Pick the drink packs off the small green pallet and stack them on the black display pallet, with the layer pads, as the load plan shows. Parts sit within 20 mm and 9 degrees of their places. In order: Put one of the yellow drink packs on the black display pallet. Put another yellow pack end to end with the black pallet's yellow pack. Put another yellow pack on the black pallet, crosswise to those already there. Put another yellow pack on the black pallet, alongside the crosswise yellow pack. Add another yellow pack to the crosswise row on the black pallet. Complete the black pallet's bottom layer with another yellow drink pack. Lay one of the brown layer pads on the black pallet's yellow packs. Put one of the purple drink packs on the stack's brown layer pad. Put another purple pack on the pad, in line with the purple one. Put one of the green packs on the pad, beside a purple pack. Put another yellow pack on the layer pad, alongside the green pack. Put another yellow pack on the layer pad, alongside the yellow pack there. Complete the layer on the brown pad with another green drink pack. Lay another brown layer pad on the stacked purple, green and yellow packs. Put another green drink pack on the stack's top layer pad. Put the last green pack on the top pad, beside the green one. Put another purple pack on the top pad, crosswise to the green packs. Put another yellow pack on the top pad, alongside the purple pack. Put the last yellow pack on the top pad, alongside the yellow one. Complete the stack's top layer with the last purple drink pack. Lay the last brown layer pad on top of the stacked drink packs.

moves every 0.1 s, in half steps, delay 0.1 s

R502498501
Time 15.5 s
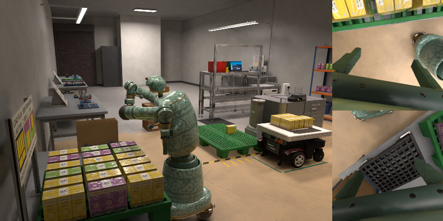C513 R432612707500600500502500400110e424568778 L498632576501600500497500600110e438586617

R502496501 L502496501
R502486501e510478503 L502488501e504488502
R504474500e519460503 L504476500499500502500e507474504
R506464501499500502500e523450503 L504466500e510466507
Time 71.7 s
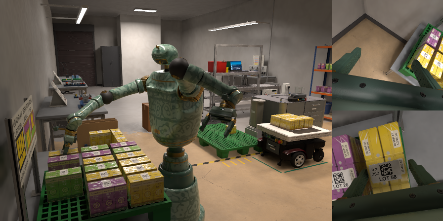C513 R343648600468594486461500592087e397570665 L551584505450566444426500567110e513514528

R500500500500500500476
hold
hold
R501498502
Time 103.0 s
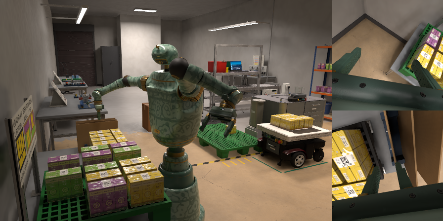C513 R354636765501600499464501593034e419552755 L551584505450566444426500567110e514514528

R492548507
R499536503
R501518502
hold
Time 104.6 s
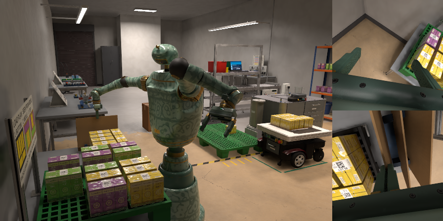C513 R351632767500600501463499593003e417553753 L551584505450566444426501567110e514514528

R504390491499496503500
R507390480501492506500
R512398464502484512500e547494531
R515404446505476518500e551500529
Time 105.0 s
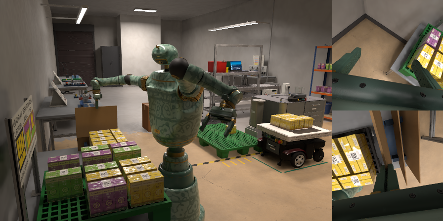C513 R352609764496600501460497592003e425549759 L551584505450566444426501567110e513514528

R519410432505470520500e546500525
R521416427501468518500e535498517
R520420420501466518500
R520422418500466516500
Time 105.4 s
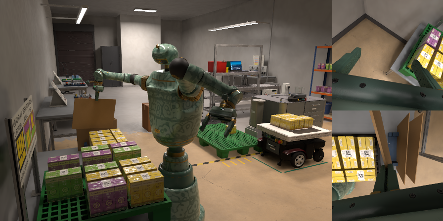C513 R356590750481598502442487581003e434549764 L551584505450566444426501567110e514514528

R524426411500464516500
R523432407499464514500
R524438404498462513500
R523442402498462513500e475502489
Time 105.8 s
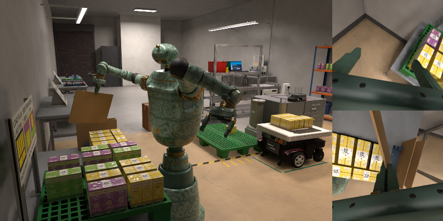C513 R360575731469595496426479564003e437548765 L551584505450566444426501567110e514514528

R522446400499460510500
R523450398499460510500
R524458395500460509500
R526462394500460509500
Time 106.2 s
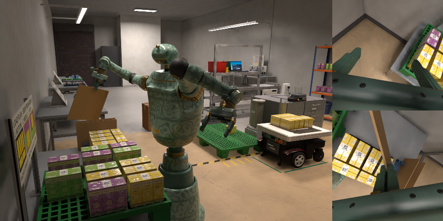C513 R365563710464592487413472541003e431547762 L551584505450566444426501567110e514514528

R526468394499460507500
R524474395500462509500
R524480395502462508500
R526484394502460508500
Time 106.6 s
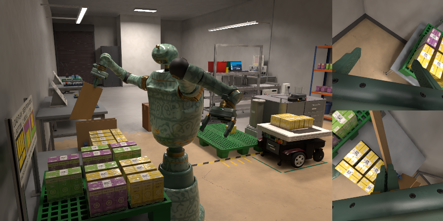C513 R370557688463590477407466515003e420545756 L551584505450566444426501567110e514514528

R526490394503460510500
R526494394501462511500
R524498395501462511500e451490445
R524504395502462512500e453488441
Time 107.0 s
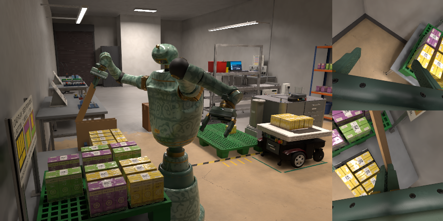C513 R375555665464588469410459487003e408544744 L551584505450566444426501567110e514514528

R523508398502464515500
R523512398500464516500
R523516398499464514500
R524520399499464514500
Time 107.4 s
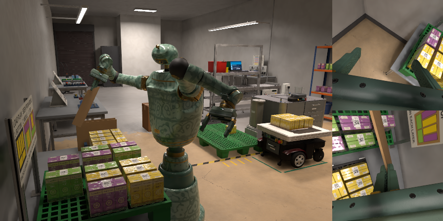C513 R379557643464585461421450464003e399542731 L551584505450566444426501567110e514514528

R524524399496464518500
R522526400495464519500
R523528402492466518500
R524530404492466518500
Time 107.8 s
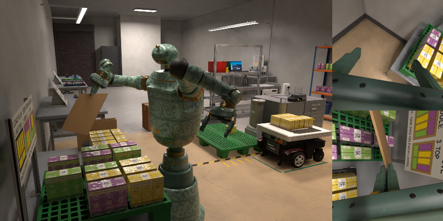C513 R384563622466580450440441446003e392544717 L551584505450566444426501567110e513514528

R524534404489466518500
R523536407486466517500
R523536409484468516500
R525536413482470517500
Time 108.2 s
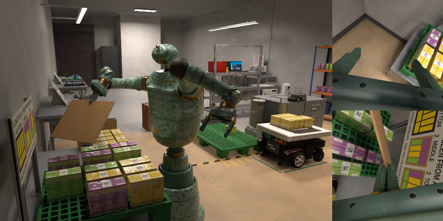C513 R389570601470571436463430439003e389551704 L551584505450566444426501567110e514514528

R523534423483472514500
R520530434484476512500
R512522452486482508500
R508516470491488505500
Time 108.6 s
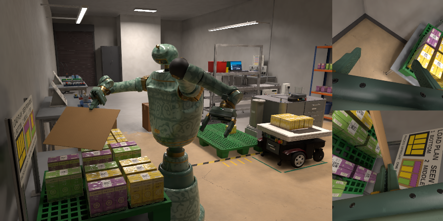C513 R394577585477560423482420443003e389560696 L551584505450566444426500567110e514514528

R504506486
hold
R500500500498500501500
hold
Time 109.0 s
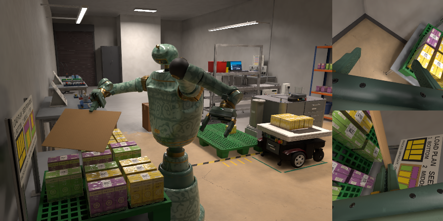C513 R394578582479558421485418444003e390563694 L551584505450566444426500567110e514514528

hold
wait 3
R499496503
hold
hold
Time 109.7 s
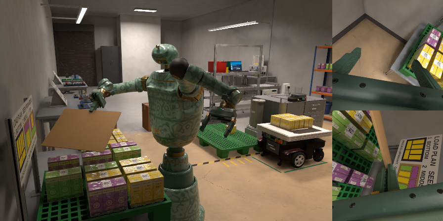C513 R394578583479557421485418445003e390563694 L551584505450566444426500567110e514514528

hold
B499500498
B496501491
B492503481
B487504470
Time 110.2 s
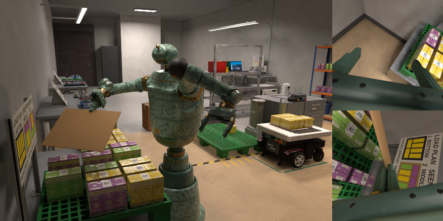C513 R394578585478558421484418445003e391563696 L549584505449566445427500568110e513514528

R503498501 B483505461
B479507452
B476509444
B473510437
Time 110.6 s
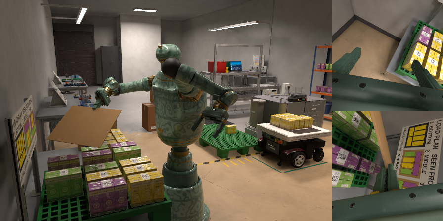C513 R394578603468558425477418447003e403563711 L538584504443566452436501577110e506514531

B470511431
B468512425
B466513421
B465514419
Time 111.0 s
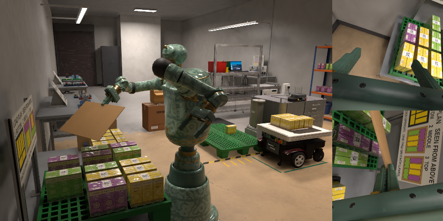C513 R400578633453557433467418453003e430563736 L520584506434566465454501589110e494514538

R503498500 B465514420
B465513419
B466513421
B467513423
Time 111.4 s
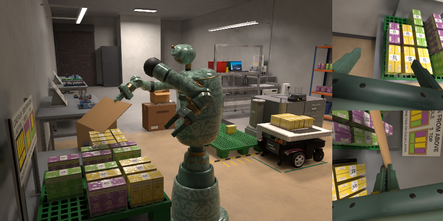C513 R415578664438557446456418463003e469563757 L500584512427566482476500597110e483514550

B469512428
B472510434
B475509441
B478508449
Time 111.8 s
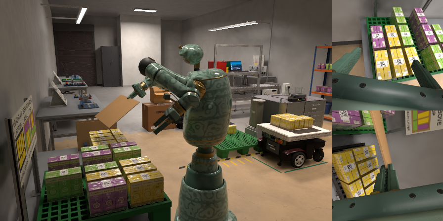C513 R433578687428557461450418472003e506563767 L485584521425566497497500600110e476514562

B481506458
B485505467
B490504477
B494502486
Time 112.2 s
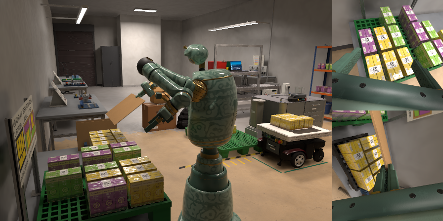C513 R445578699424557469447418479003e529563770 L477584527425566506509501600110e473514570

hold
hold
hold
hold
hold
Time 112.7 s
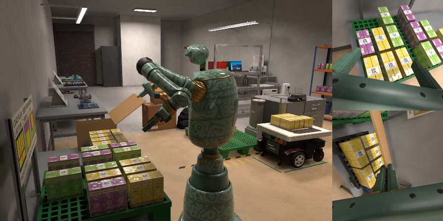C513 R446578700424558470446418479003e534563770 L476584528425566507510500599110e472514572

hold
R487512507
R468526512
R449542518
R437552525
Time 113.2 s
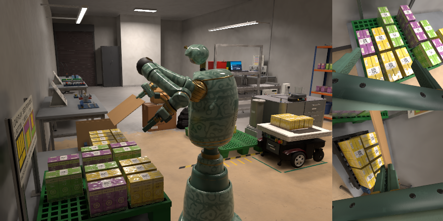C513 R443581702424558470446418479003e533565769 L476584528425566507510500599110e472514572

R430560528
R428562528
R428562528
R428562528
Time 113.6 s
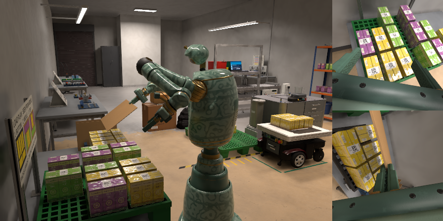C513 R428593707424558470446418479003e529571764 L476584528425566507510500599110e472514572

R432560526500500502500
R437560523
R450554514
R465548506
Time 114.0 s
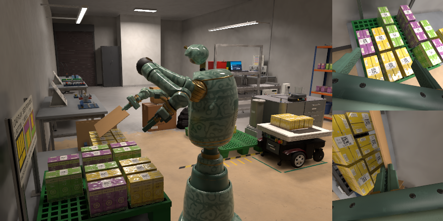C513 R414607712424557469447418479003e522575756 L476584528425566507510501599110e472514572

R478538501
R488528499500500500531
R494514497
R498504498
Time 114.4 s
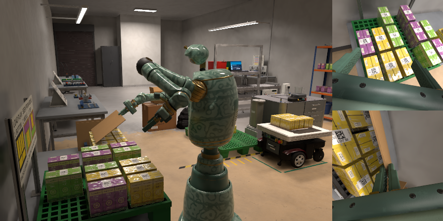C513 R408615713424557470447418479021e519578749 L476584528425566507510500599110e472514572

hold
R504502500
R508516503
R513534506
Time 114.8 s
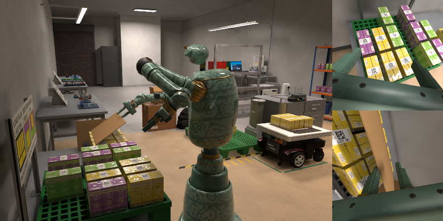C513 R408616713424557469447418479034e519578749 L476584528425566507510500599110e472514572

R517550508
R519560508
R519564506
R517564506
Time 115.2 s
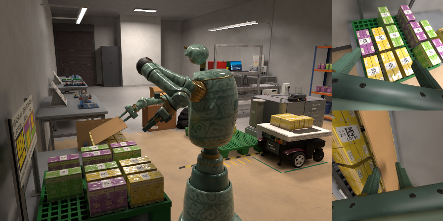C513 R411626714424557470447418479034e522583749 L476584528425566507510500599110e472514572

R514566504
R510566503
R506564503
R504558502
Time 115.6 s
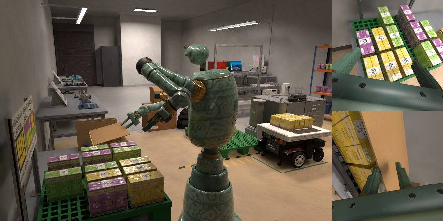C513 R414641715424557469447418479034e524590746 L476584528425566507510500599110e472514572

R502546500
R502532500
R502516500
R500504500
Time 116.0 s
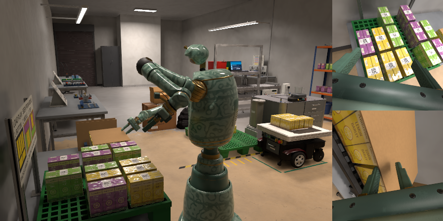C513 R414651716424557469447418479034e523594741 L476584528425566507510500599110e472514572

hold
hold
R519494508500502500500
R536488516
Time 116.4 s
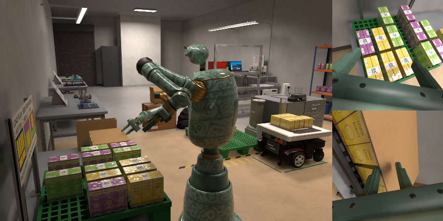C513 R414652716424557469447418479034e523594740 L476584528425566507510500599110e472514572

R542488517
R533486512500500500500
R520470504
R508450501500500498500
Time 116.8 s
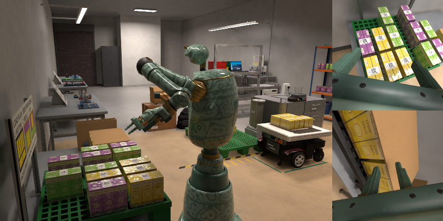C513 R422649719424557471446418479034e530594750 L476584528425566507510500599110e472514572

R507436509501508490500
R512432520502520484504
R516442532500530484500
R521454543500534484511
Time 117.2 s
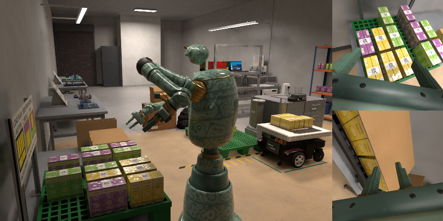C513 R424637721425562476440422483034e532589756 L476584528425566507510500599110e472514571

R524466547498534484500
R527474546496536483508
R529482542496536483500
R530486538496536483509
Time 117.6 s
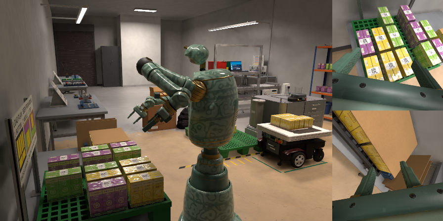C513 R429629730429571494429429501053e534585761 L476584528425566507510500599110e472514572

R532490532494534485500
R533494528492534485507
R533496526492536485500e496470514
R534498522492536487507e494458517
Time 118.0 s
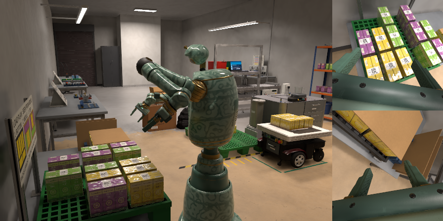C513 R435627738438578508425438523069e535582763 L476584528425566507510500599110e472514572

R534498520489534489500e496458518
R534500520487534488505e496460516
R534500516487536488500e495462511
R534502516487536488504e499472508
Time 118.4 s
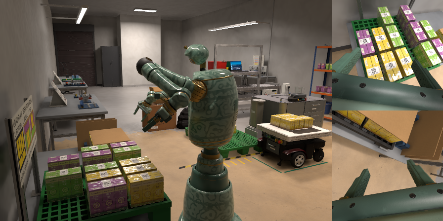C513 R442626742448584516429447547081e534574767 L476584528425566507510500599110e472514572

R535502514487536490500e503486506
R535504512487536492503e505490507
R533504512487534494500e507492509
R531504512487534494500
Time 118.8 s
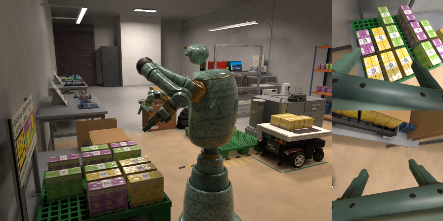C513 R450627745459589521442457569088e535570769 L476584528425566507510500599110e472514572

R533504510486536496500
R533502510486536498500
R533502512486536498500
R533504512486536498500
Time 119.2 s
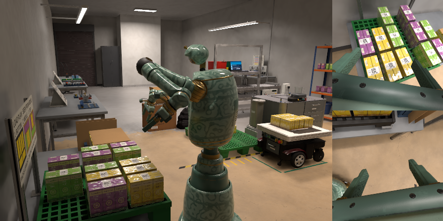C513 R457628748466592522462466586088e538570771 L476584528425566507510500599110e472514572

R533504510486534500500
R535504512486534502500
R537504513486536502500
R537502514488536503500
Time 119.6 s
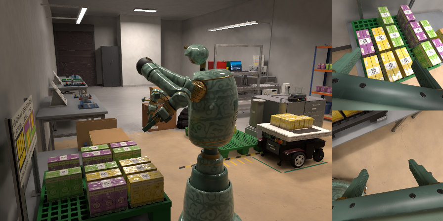C513 R464629750471594520486476596088e543571773 L476584528425566507510500599110e472514572

R537504513487536505500
R539504513487536505500
R542504515487536505500
R544504517487534507500
